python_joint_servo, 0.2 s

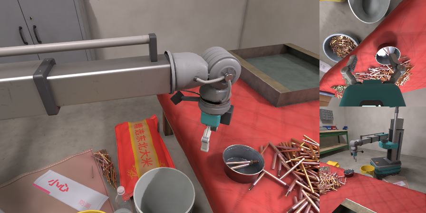R joints -42 208 191 0 -90 37, 703 589 142, 0 0 -100, -9 100 0, 70. Torso joints 287. Camera 816 193 516, -45 69 -56, 85 53 -3
arm.servo_j([-0.734, 0.208, 0.191, -0.001, -1.568, 0.644])
arm.gripper.move(0.070)
torso.move(0.287)

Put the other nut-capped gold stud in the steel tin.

arm.servo_j([-0.733, 0.194, 0.177, -0.001, -1.570, 0.643])
